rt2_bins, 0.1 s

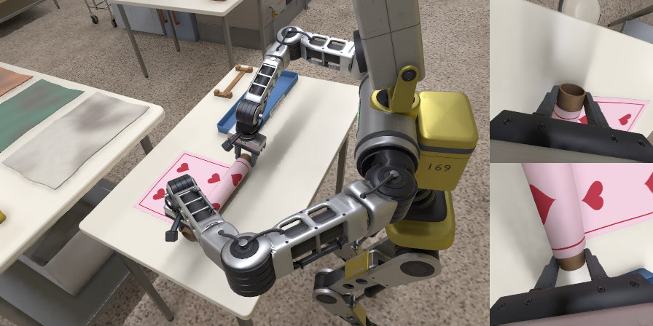R 442 -70 858, 18 -5 -98, 95 -26 18, 46. L 525 228 858, 18 -5 -98, 95 -26 19, 46. Base. Camera 137 688 1668, 27 -65 -71, -96 -25 -13

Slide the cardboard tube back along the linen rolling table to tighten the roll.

0 127 128 128 129 129 128 158 127 128 128 129 129 128 158 128 128 128
